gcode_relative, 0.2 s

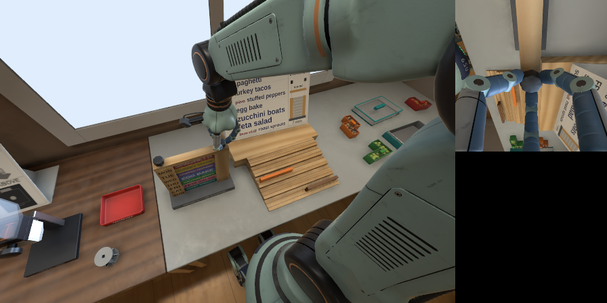R 346 52 273, 1 0 -100, 80 -60 1, 23, tips 0 -19 146, 16 11 146, -16 10 145. Base. Camera 39 177 693, 52 -25 -82, -43 -90 0

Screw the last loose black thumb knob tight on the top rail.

G91 G1 X0.3 Y-0.2 Z-0.3 A0.3 B0.0 C-22.5 S7.6
M100 (index) 0.0 -0.9 0.0
M100 (middle) 0.9 -0.8 -0.3
